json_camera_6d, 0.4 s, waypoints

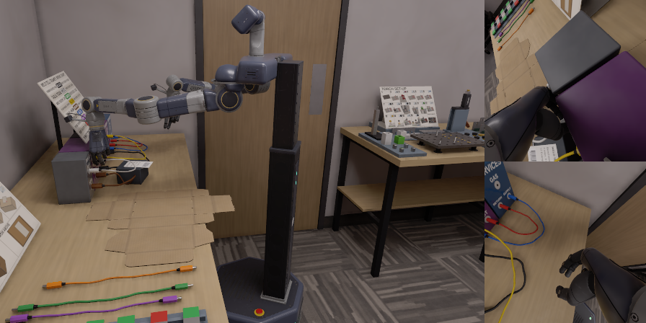R -397 -186 1877, -21 98 -1, -5 0 100, 24, tips 14 27 125, 24 66 125, 7 66 125, -10 40 66, -21 39 60. L -609 -4 1528, -9 70 71, -26 -70 66, 9, tips 12 -33 125, 24 -58 126, 1 -57 125, -10 -43 56, -22 -42 51. Base. Camera 667, 2 -94 -35
{"right": {"position": [-0.397, -0.186, 1.877], "rotation": [-0.976, -0.213, -0.049, -0.049, -0.005, 0.999], "gripper": 0.024, "thumb": [0.014, 0.027, 0.125], "index": [0.024, 0.066, 0.125], "middle": [0.007, 0.066, 0.125], "ring": [-0.010, 0.040, 0.066], "little": [-0.021, 0.039, 0.060]}, "left": {"position": [-0.609, -0.004, 1.528], "rotation": [-0.961, 0.124, -0.245, -0.260, -0.700, 0.665], "gripper": 0.009, "thumb": [0.012, -0.033, 0.125], "index": [0.024, -0.058, 0.126], "middle": [0.001, -0.057, 0.125], "ring": [-0.010, -0.043, 0.056], "little": [-0.022, -0.042, 0.051]}, "base": [0.000, 0.000, 0.000]}

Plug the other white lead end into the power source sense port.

{"right": {"position": [-0.398, -0.185, 1.878], "rotation": [-0.976, -0.211, -0.048, -0.048, -0.005, 0.999], "gripper": 0.024, "thumb": [0.015, 0.027, 0.125], "index": [0.025, 0.066, 0.125], "middle": [0.007, 0.067, 0.125], "ring": [-0.010, 0.040, 0.066], "little": [-0.021, 0.039, 0.060]}, "left": {"position": [-0.621, -0.004, 1.525], "rotation": [-0.962, 0.118, -0.248, -0.257, -0.703, 0.663], "gripper": 0.000, "thumb": [0.019, -0.069, 0.109], "index": [0.020, -0.041, 0.119], "middle": [0.005, -0.042, 0.117], "ring": [-0.010, -0.043, 0.056], "little": [-0.021, -0.041, 0.051]}, "base": [0.000, 0.000, -0.001]}
